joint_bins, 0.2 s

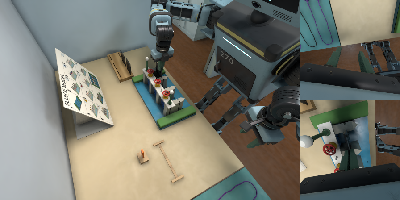R joints 117 49 -88 121 -88 92 -18, 425 -201 168, 1 0 -100, -100 0 -1, 3. L joints 119 74 -76 130 103 -103 -145, 363 328 233, -1 0 -100, -39 -92 0, 48. Torso joints 420. Base. Camera 789 382 757, -28 -54 -79, -90 44 1

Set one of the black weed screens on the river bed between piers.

119 128 124 128 117 121 128 0 128 128 128 128 128 128 128 112 128 128 128 128
